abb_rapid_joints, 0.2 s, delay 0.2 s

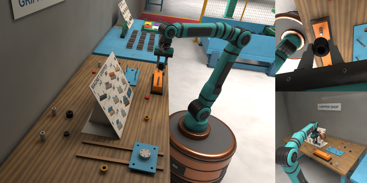R joints -19 -18 109 0 90 116, 444 129 188, 0 0 -100, 99 -13 0, 32. Base. Camera 700 1367 745, -9 -85 -52, -99 4 11
MoveAbsJ [-18.7,-18.4,108.5,-0.1,90.0,116.4], vmax, fine, tool0;
g_MoveTo 32.3;
Set_base [0.0,0.0,0.0];

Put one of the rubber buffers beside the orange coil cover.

MoveAbsJ [-18.9,-18.6,112.9,-0.1,85.7,116.6], vmax, fine, tool0;
g_MoveTo 0.1;
Set_base [0.2,0.0,0.0];
